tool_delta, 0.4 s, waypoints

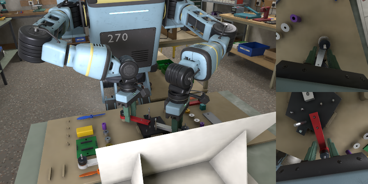R -50 487 746, 0 100 0, -50 0 -87, 33. L 120 487 652, 0 100 0, -48 0 -88, 33. Base. Camera 525, -2 45 89, 100 4 0

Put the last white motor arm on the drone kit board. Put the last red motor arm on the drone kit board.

R500500500500500500473 L500500500500500500473 B500500500
